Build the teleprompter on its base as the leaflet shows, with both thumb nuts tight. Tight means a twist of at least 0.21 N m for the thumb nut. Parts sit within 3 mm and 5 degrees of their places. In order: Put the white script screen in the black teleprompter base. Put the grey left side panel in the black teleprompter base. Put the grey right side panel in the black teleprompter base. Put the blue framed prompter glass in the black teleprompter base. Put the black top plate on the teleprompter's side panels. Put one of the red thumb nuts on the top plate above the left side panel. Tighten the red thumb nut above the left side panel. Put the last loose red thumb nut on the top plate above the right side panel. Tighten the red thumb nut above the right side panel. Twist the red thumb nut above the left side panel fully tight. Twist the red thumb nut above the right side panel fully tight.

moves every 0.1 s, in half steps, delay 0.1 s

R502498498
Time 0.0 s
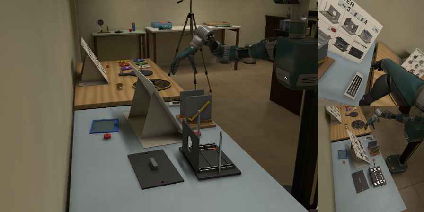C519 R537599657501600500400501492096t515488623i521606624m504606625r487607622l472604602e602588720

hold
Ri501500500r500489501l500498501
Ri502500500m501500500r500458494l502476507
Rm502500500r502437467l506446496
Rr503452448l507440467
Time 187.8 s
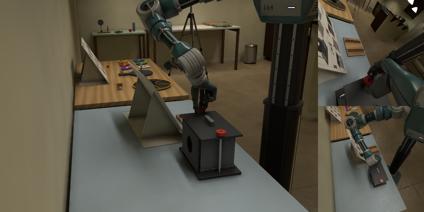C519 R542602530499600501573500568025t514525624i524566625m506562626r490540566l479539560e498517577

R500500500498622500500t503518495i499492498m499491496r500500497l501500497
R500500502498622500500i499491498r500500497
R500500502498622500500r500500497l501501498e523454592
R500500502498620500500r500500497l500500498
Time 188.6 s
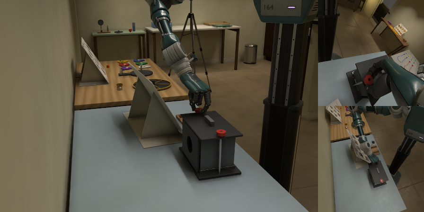C519 R541602530500600501569501427021t514528624i524565626m506562625r490540559l479540554e506503607

R502500504500544502500
R504502504500544502500i498490497r499501499l500501498
R504502504498544502500e518504525
R504502504500544500500
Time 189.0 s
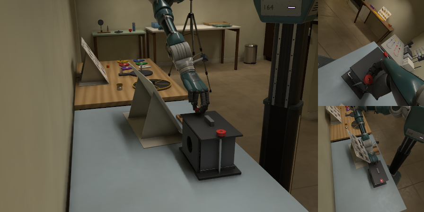C519 R541602530500600500542500409021t515528624i523565626m506562625r490542557l478541552e508503611

R504502504500546500500r500502499
R504502504500546502500
R504502504500546502500
R504502504500552502500
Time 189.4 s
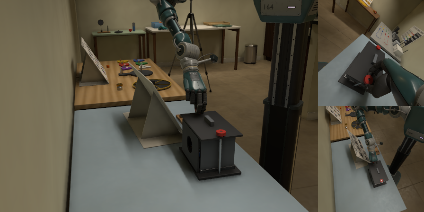C519 R541602530500600500512500401021t515528624i523565626m505562625r490543556l478541551e511505614

R504502504500572502500
R504502504498592502500
R506502504498610502500e545592511
R506502502498618500500
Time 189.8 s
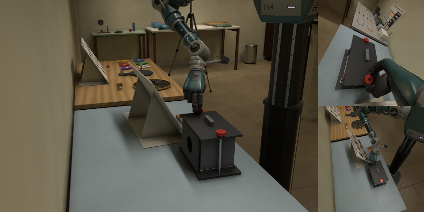C519 R541602530500600500460500409021t515528624i523565626m506562625r490543556l478541551e516516616

R506502502500622500500
R506502502500620502500
R508502501502584502500
R506502502502538502500
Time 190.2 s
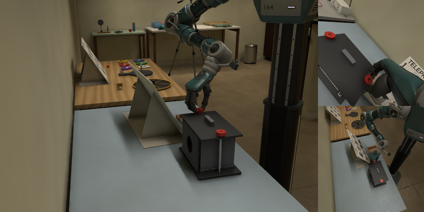C519 R541602531500600499405500468021t515528624i523565625m505562625r490543556l478541551e532541613

Ri499489497
hold
R506502500502500500500t502513497i499490497m500494498
Rt500506499i499496499m500497499
